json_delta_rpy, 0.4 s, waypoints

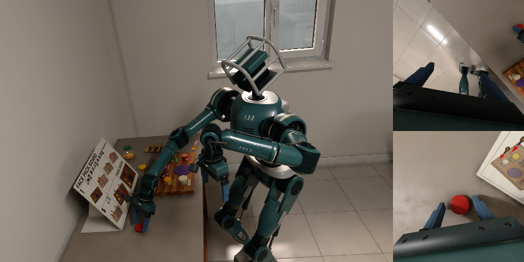R 674 -37 24, 42 11 -90, 25 -97 0, 65. L 470 299 351, 0 0 -100, 0 -100 0, 110. Base. Camera 892 992 1017, -42 -77 -47, -85 51 -9

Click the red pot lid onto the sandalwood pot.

{"right": {"position": {"x": 0.0, "y": -0.4, "z": -6.9}, "rotation": {"roll": 0.1, "pitch": 0.1, "yaw": 0.2}}, "left": {"position": {"x": -0.1, "y": 0.0, "z": 0.1}}}
